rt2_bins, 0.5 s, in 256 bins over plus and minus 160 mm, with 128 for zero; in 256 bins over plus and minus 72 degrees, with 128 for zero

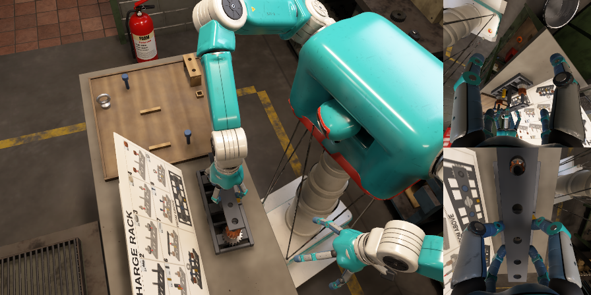R 444 -42 137, 0 1 -100, -46 89 1, 52, tips 0 -32 122, 33 0 122, 0 34 122, -32 0 122. L 351 231 188, 18 -36 -92, 33 90 -28, 126, tips 0 73 123, 73 0 123, 0 -73 123, -73 0 123. Camera 699 290 1005, -31 -43 -85, -85 53 3

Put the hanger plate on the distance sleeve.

0 128 128 119 128 128 128 179 128 128 128 128 128 128 128 128 128 128 128 128 128 128 128 128 128 128 0 128 128 128 128 128 128 128 128 128 128 128 128
